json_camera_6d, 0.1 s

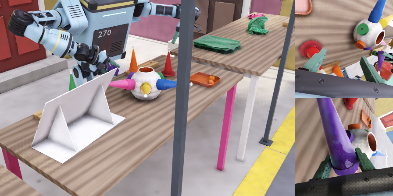R -184 -154 1668, 71 38 59, 66 -63 -40, 56. L 183 -324 1850, -44 90 2, -58 -26 -77, 84. Base. Camera 797, 0 -89 -46
{"right": {"position": [-0.184, -0.154, 1.668], "rotation": [-0.224, -0.679, 0.699, 0.664, -0.631, -0.400], "gripper": 0.056}, "left": {"position": [0.183, -0.324, 1.850], "rotation": [0.686, 0.348, -0.639, -0.583, -0.263, -0.769], "gripper": 0.084}, "base": [0.000, 0.000, 0.000]}

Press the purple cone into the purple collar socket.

{"right": {"position": [-0.176, -0.155, 1.693], "rotation": [-0.367, -0.624, 0.690, 0.667, -0.693, -0.272], "gripper": 0.044}, "left": {"position": [0.183, -0.324, 1.850], "rotation": [0.686, 0.348, -0.639, -0.582, -0.264, -0.769], "gripper": 0.084}, "base": [0.000, 0.000, 0.000]}
